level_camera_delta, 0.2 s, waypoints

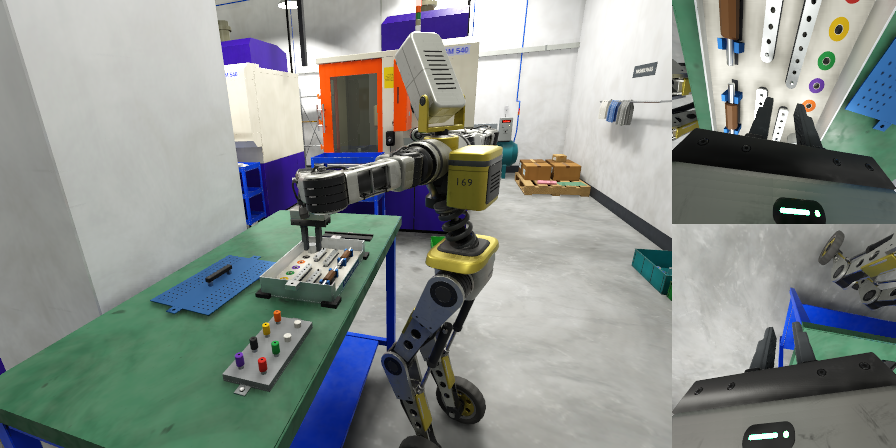R 348 331 1549, 0 100 0, 9 0 -100, 24. L -92 394 979, 0 100 0, -94 0 33, 30. Base. Camera 478, -2 32 95, 100 5 0

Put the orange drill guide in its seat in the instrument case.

R500500500 L486498435499500500500 B500500500
